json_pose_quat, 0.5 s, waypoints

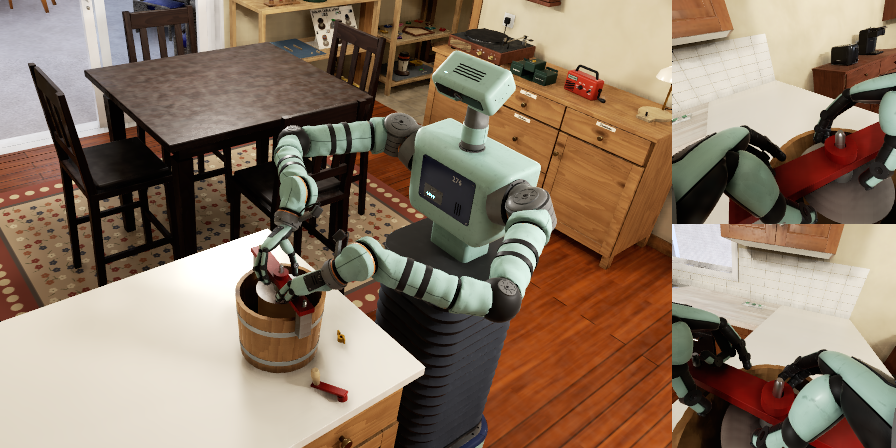R 589 -7 211, 7 57 -82, 99 -12 0, 57, tips 13 4 104, 20 74 105, 5 74 105. L 598 60 208, -6 -54 -84, -99 12 0, 39, tips 13 -4 105, 13 -75 106, 5 -37 62. Base. Camera 1201 908 1087, -53 -64 -55, -80 60 7
{"right": {"position": [0.589, -0.007, 0.211], "rotation": [0.199, -0.712, -0.634, -0.225], "gripper": 0.057, "thumb": [0.013, 0.004, 0.104], "index": [0.020, 0.074, 0.105], "middle": [0.005, 0.074, 0.105]}, "left": {"position": [0.598, 0.060, 0.208], "rotation": [0.212, 0.636, -0.717, 0.191], "gripper": 0.039, "thumb": [0.013, -0.004, 0.105], "index": [0.013, -0.075, 0.106], "middle": [0.005, -0.037, 0.062]}, "base": [0.000, 0.000, 0.000]}

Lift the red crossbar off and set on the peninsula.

{"right": {"gripper": 0.039, "thumb": [0.012, 0.014, 0.104], "index": [0.020, 0.065, 0.105], "middle": [0.005, 0.065, 0.105]}, "left": {"position": [0.598, 0.060, 0.209], "gripper": 0.029, "thumb": [0.013, -0.011, 0.105], "index": [0.013, -0.068, 0.106]}}
